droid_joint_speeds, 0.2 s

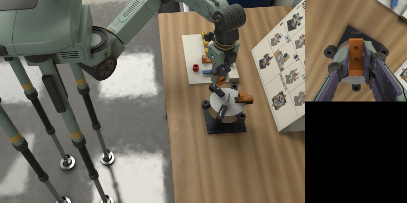R joints -43 115 72 103 -119 -101 -6, 648 -116 173, -1 1 -100, 88 48 0, 21. Torso joints 606. Base. Camera 409 -854 1009, 1 61 -79, 100 -6 -4

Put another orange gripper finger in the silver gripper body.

[0.03, -0.07, 0.07, 0.07, 0.08, 0.07, -0.04, 0.90, 0.000, 0.000, 0.000, 0.00]
